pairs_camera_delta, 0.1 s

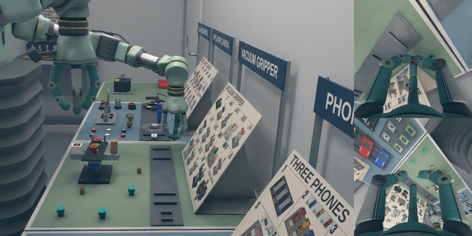R -216 -28 847, -4 96 29, -29 -29 91, 29, tips 0 -23 146, 20 11 146, -19 12 147. L -9 61 1419, -3 96 28, 19 -27 94, 7, tips 0 11 146, 11 -6 146, -10 -5 146. Base. Camera 523, 4 -96 -28

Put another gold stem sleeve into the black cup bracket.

R: position x=+0 y=+0 z=+0 grip=+1 thumb thumb_x=+0 thumb_y=+1 thumb_z=+0 index index_x=+0 index_y=+0 index_z=+0 middle middle_x=+1 middle_y=+0 middle_z=+0 | L: position x=-50 y=-15 z=-44 rotation rx=-0.9 ry=+23.3 rz=+7.3 grip=-7 thumb thumb_x=+0 thumb_y=-10 thumb_z=-5 index index_x=-13 index_y=+8 index_z=-8 middle middle_x=+13 middle_y=+7 middle_z=-8 | base forward=+0 left=+0 turn_left=+0.0
